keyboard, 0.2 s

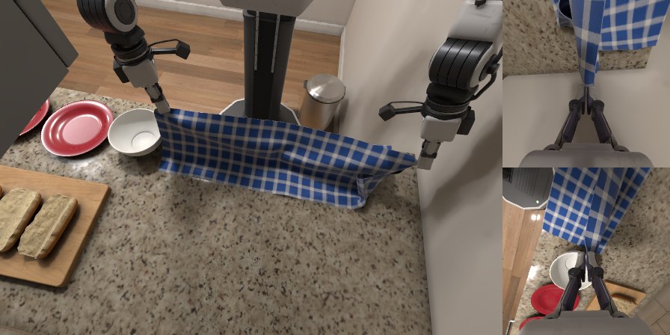R -206 463 400, 12 99 -8, 28 -11 -95, 2. L 390 473 259, 23 92 -33, 47 19 86, 2. Camera 632, 1 89 45, 100 -1 0

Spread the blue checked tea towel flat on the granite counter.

R> a7 r19 s33 k5 e6 x2 L> a6 r15 s29 k3 q3 j4 x2
